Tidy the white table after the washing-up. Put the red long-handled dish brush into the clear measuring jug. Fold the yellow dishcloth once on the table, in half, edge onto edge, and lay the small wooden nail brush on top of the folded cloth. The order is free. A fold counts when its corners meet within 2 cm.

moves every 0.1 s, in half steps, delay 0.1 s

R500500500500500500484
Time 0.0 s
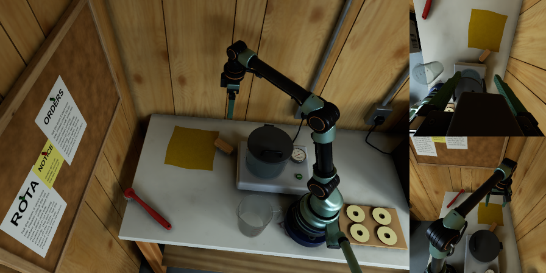C554 R524693424500600500511500599080

R498518506499506497500
R496544514495514496500
R493570523492522492500
R490586528489528489500
R489596530490530487500
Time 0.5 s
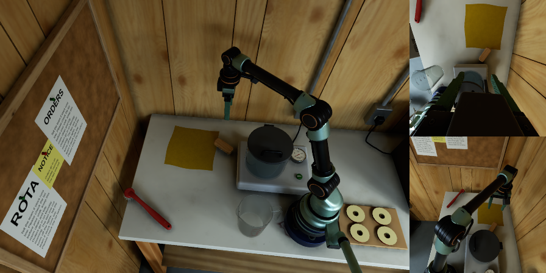C554 R523705428504600496523503597064

R489598532490530487500
R489600532493530486500
R489600530493532486500
R490598528493530486500
R493600527495528487500
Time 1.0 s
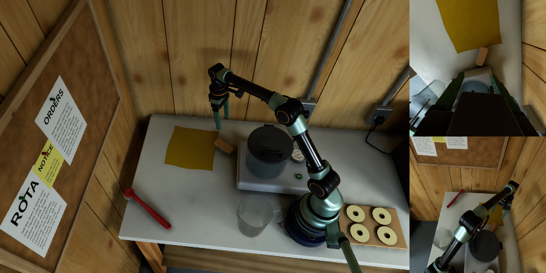C554 R520732436515598484551506586064

R496602520497524488500
R500600511496518490500
R504588502498512495500
R509570495501506498500
R508544492
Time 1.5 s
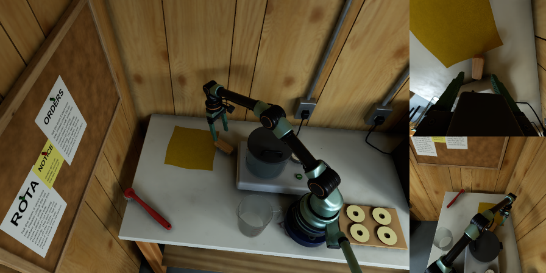C554 R521760439520595477566504575064

R503518497500500500500
hold
hold
hold
R508522491
R516544483500498500500
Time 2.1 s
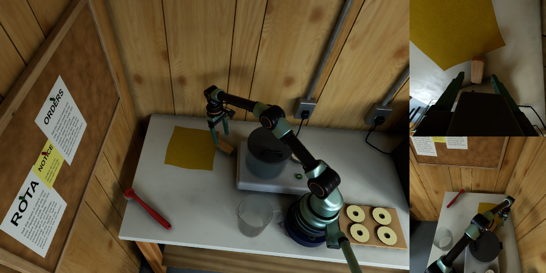C554 R521762439520595477566504575064

R515548485
R511540489
R507524494500500500500
hold
hold
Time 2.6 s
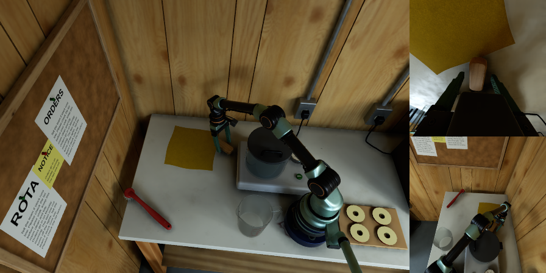C554 R525773435520595477566504575064

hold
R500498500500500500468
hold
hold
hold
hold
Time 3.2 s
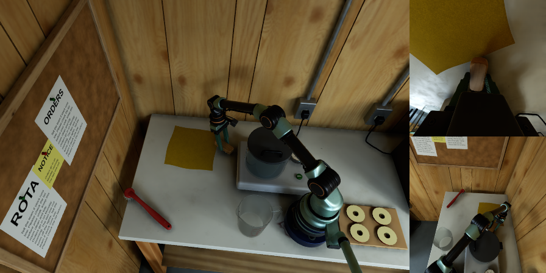C554 R525773435520595477566504575036

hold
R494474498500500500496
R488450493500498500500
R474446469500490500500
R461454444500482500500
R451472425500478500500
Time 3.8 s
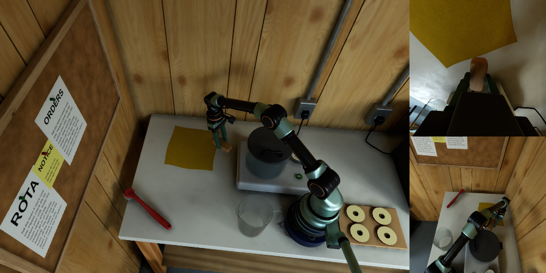C554 R519762428522595479560504580036

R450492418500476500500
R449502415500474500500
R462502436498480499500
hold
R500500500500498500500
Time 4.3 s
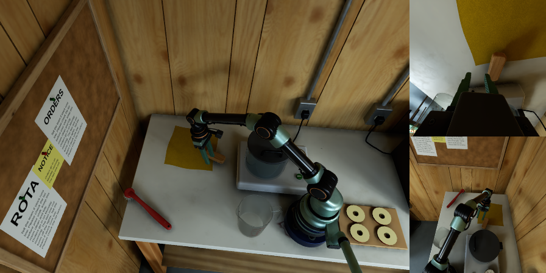C554 R508761410526595483545504589032

hold
hold
R510508528500506500532
R520514556499510502500
R524514562499510502500
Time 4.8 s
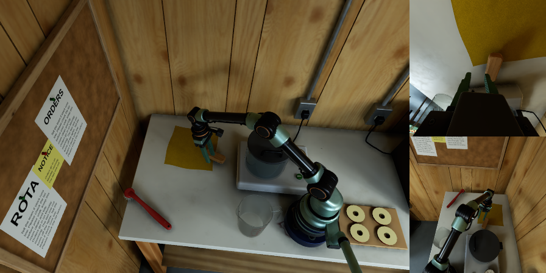C554 R510763416524595482548505588033

R519512552500510500500
R510508528500506500500
hold
hold
hold
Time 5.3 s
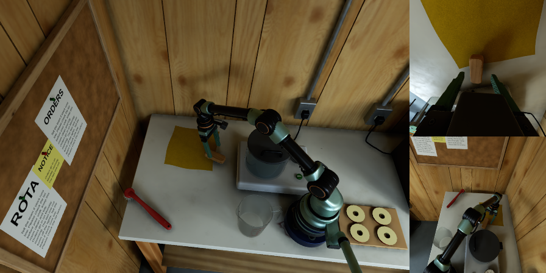C554 R513764424523595480552505585064

R498500499
hold
hold
R505520493497492501500
R510540487495486502500
R510542487497490501500
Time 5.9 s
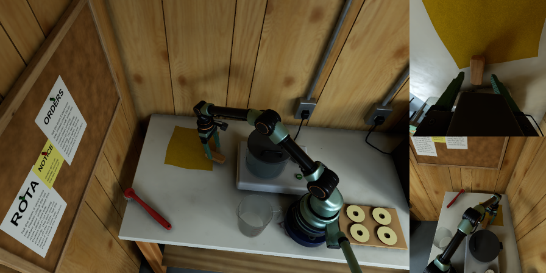C554 R513767423524595480548507587064

R506532492
R504518495
hold
R500500500
hold
R500500500500500500464
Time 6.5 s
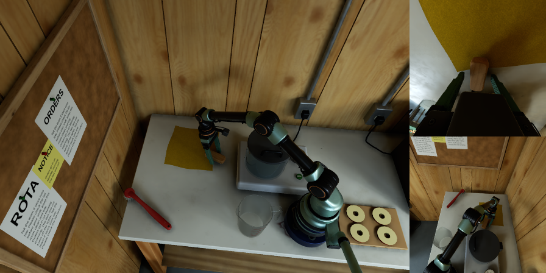C554 R515773421524595480546507589064

hold
hold
hold
hold
hold
R497478497500498500500
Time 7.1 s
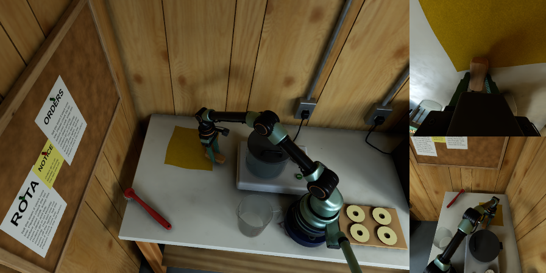C554 R515773421524595480546507589036

R491456490500496500500
R480454470500490500500
R470466448500486500500
R463482434500482500500
R462494432498478499500
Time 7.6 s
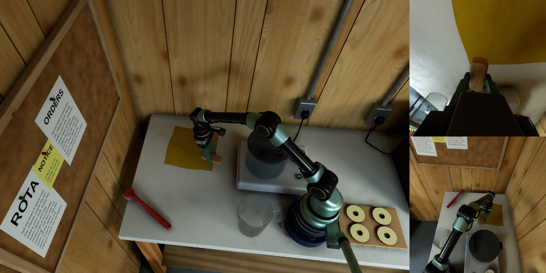C554 R508764410525595483536507593036

R462500432498478499500
R463506434500480500500
R470522444500484500500
R477538458500486500500
R485542479
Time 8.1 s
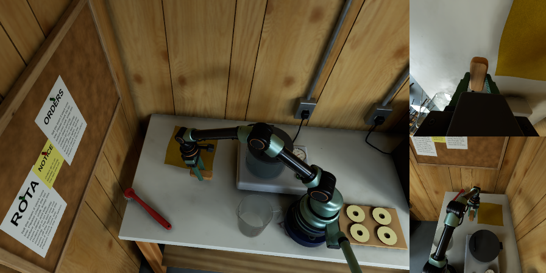C554 R499768393529595487519507598036

R494538493
R500522500
hold
hold
R501502503500498500524
hold
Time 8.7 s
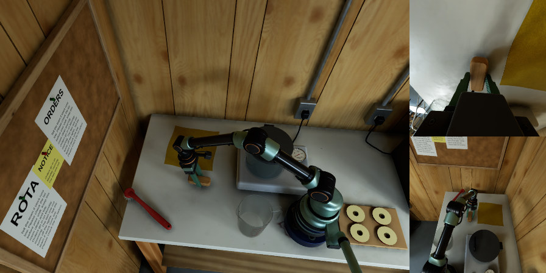C554 R498773392529595488518507598036

R501502503500500500500
hold
hold
hold
R500468500500502500510
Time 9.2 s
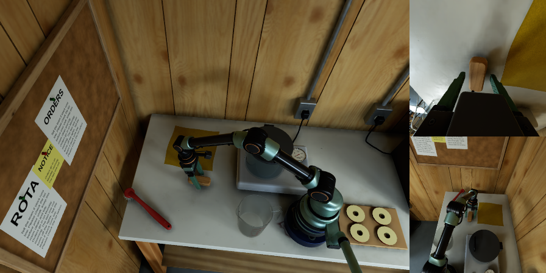C554 R498774392529595488518507598060

R500434506502506501500
R494416524507522503500
R491416542512540503500
R488440560517558505500
R484470574519572506500
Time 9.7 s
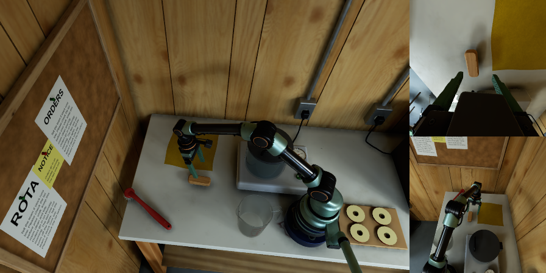C554 R496755401522597489545500589070

R482490579519576506500
R483498577518578508500
R483502577518578508500
R482504579516578509500
R482512579516578509500
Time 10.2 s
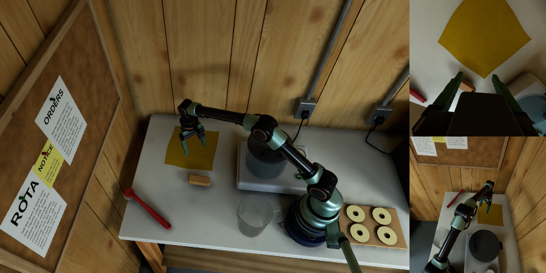C554 R491753423509599494594494534070

R483526575513576510500
R486554564511562509500
R489578545508544508500
R494580526505526504500
R496564509
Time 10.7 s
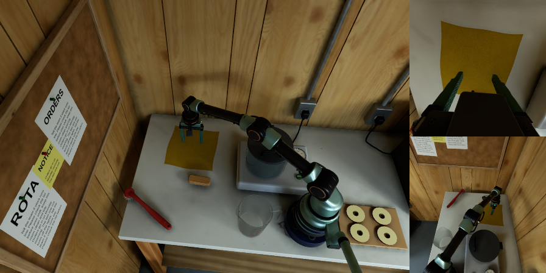C554 R488769438501600500599499484070

R498534504
R500510500
hold
R498500499500500500500
hold
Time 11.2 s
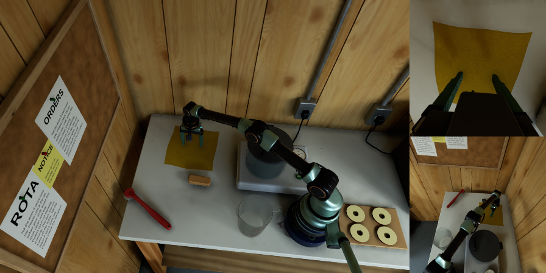C554 R488773438500600500599500483070

hold
hold
R500502496
R497510488500502500500
R495514485500504500500
R499516493
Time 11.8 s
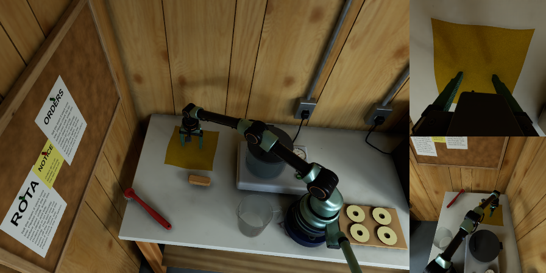C554 R487775436500600500598500482070

R500514500
R500510500
R500508500
R500506500
R502508501
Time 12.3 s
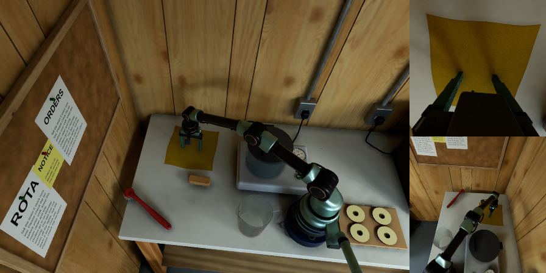C554 R487777436500600500598500481069

R502508501500500500500
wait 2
R503508499500500500490
R503508499500500500490
R503506499500500500490
R501506498500500500490
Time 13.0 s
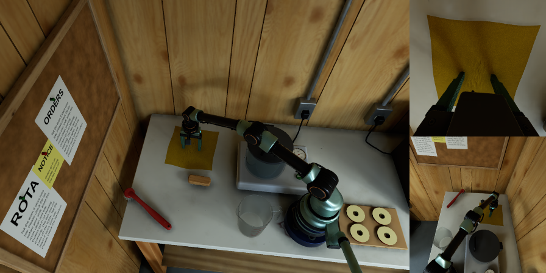C554 R487777436500600500598500481060

R500508500500500500490
R500508500500500500490
R503506499500500500490
R503506499500500500490
R500508500500500500490
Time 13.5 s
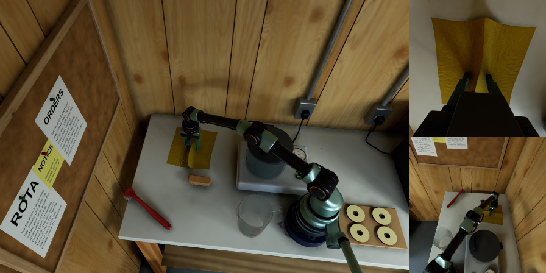C554 R487777436500600500598500481034

R500508500500500500490
R501506498500500500490
R503506499500500500490
R503508499500500500490
R502508501498500499493
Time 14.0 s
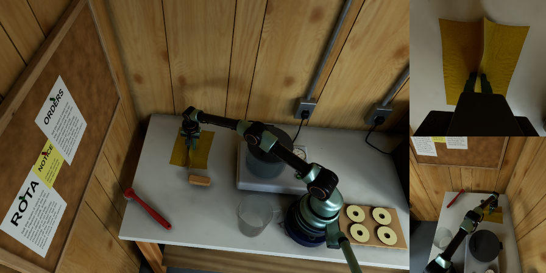C554 R487777436499600500598501481011

R501508498498500499494
R501506498500500500500
hold
R503508499
hold
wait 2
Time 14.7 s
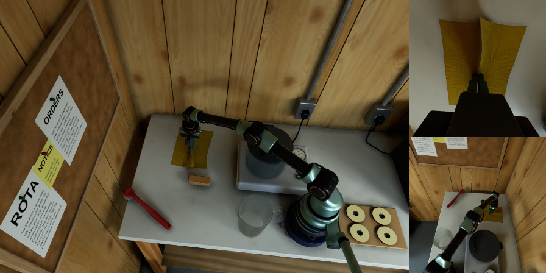C554 R487777436499600500598501481003

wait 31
R501490507498504499500
R501472513499510497500
R499462517500512500500
R497458516500510500500
R491446507500498500500
R487436495500486500500
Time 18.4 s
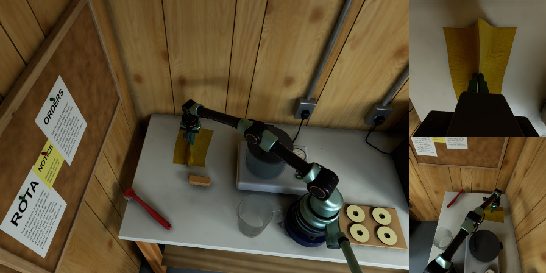C554 R487770439500600500597500474003

R485428489500482500500
R489434489500482500500
R515468495500484500500
R542504505500486500500
R555518508500488500500
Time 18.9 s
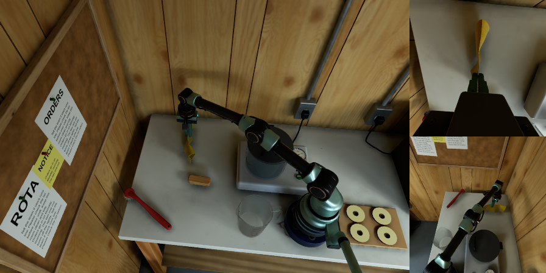C554 R487755438500600500599500490003

R566524508500484500500
R578528511500482500500
R565518510498492499500
R541504506498506499500
R526496506500514500500
